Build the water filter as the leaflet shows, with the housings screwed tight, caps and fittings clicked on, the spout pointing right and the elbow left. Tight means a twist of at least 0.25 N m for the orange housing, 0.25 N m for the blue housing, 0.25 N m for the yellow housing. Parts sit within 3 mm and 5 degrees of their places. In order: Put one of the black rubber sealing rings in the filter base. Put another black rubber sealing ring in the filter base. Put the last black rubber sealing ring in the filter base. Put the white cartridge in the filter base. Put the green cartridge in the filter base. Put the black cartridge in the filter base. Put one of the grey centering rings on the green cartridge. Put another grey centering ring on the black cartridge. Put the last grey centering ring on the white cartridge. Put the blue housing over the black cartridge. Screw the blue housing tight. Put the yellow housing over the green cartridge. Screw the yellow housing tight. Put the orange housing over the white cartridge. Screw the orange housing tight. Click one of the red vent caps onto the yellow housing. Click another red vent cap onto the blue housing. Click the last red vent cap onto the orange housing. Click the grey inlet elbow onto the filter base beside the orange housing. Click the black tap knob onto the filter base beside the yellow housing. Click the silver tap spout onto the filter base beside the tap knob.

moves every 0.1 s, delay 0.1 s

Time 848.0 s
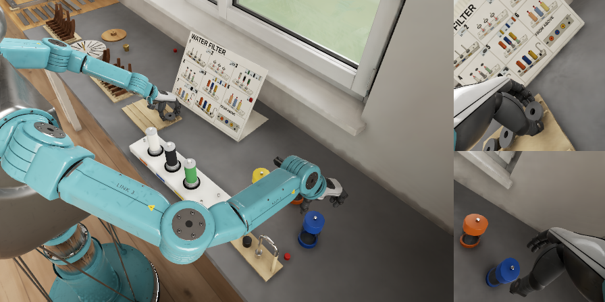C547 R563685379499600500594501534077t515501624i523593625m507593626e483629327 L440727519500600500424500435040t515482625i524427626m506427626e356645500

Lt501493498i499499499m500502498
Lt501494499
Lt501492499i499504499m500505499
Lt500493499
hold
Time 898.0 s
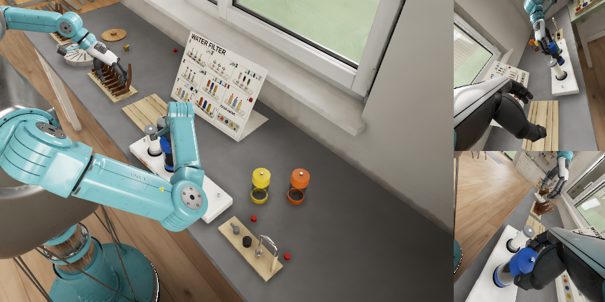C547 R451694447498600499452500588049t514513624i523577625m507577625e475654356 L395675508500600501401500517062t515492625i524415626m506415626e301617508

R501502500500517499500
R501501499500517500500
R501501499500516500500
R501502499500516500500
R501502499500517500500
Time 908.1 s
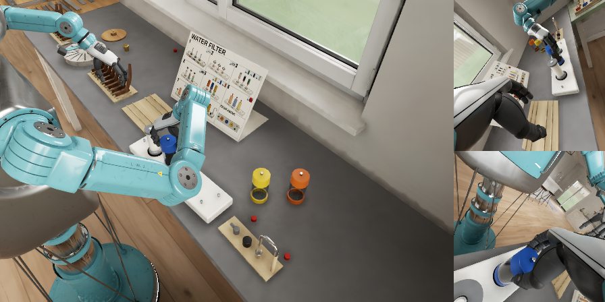C547 R451695446500600500403500526050t515514624i524578625m506579625e471655374 L395675508500600501401500517062t515492625i524415626m506415626e301617508

R500502500499512500500
R500502500500516500500
R500502500500516500500
R500502500500516500500
R500502499500516500500
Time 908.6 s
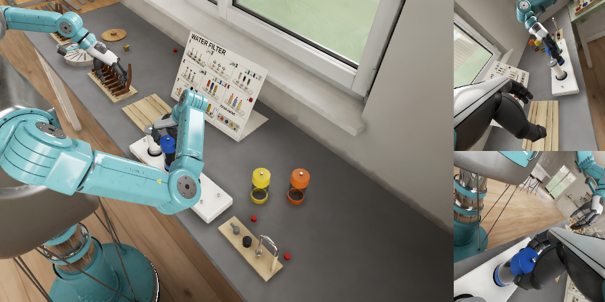C547 R451695446500600500412500547050t514513624i525577625m506578625e471657369 L395675508500600501401500517062t515492625i524415626m506415626e301617508

R500502499500516500500
R501502500500517500500t505527495i498486498
R501502500500517500500
R500502499500516500500
R500502499500516500500
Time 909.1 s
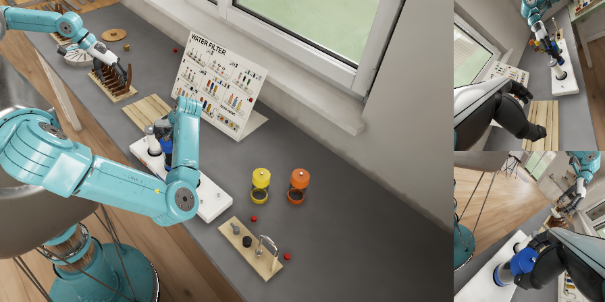C547 R451695446500600500430500571050t515513624i524578625m506578625e470660362 L395675508500600501401500517062t515492625i524415626m506415626e301617508

R500502499500516500500
R500503499500516500500
R500502499500516500500
R500502499499516500500
R500502499499517500500
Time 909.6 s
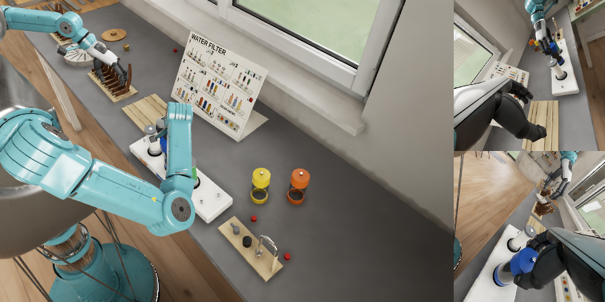C547 R451695446501600500453500588050t515513624i524578625m506578625e467663357 L395675508500600501401500517062t515492625i524415626m506415626e301617508

R500503499500517500500
R500502499500516500500
R500502499500516500500
R500502499500516500500
R500503498500516500500
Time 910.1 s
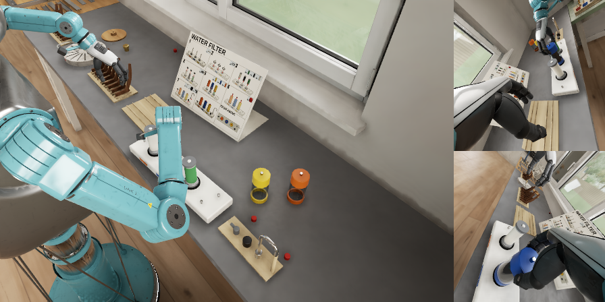C547 R451695446500600500478500597050t515513624i524578625m506578625e464666355 L395675508500600501401500517062t515492625i524415626m506415626e301617508

R500502498499516500500
R500502499499517500500
R500503499500517500500
R500503498500516500500
R500502499499516499500
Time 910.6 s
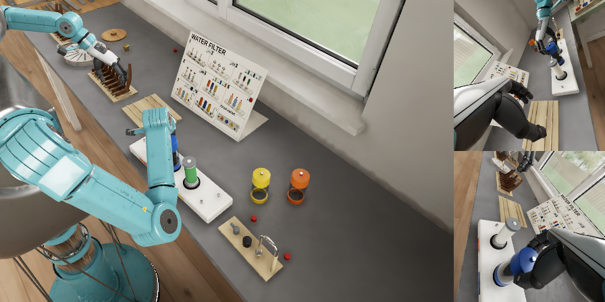C547 R452695446500600500507500600050t516514624i524578625m506578625e459670354 L395675508500600501401500517062t515492625i524415626m506415626e301617508

R500502499499516499500
R500502498500516500500
R500503498500516500500
R500503499499517500500
R500502499499517500500
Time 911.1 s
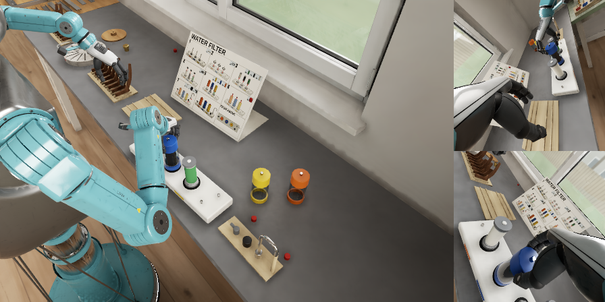C547 R452695446500600500538500593050t516514624i524578625m506578625e453673356 L395675508500600501401500517062t515492625i524415626m506415626e301617508

R500502499499516500500
R499503498499516500500
R499503498500516500500t501527494
R499502499500516500500
R500502499499516500500
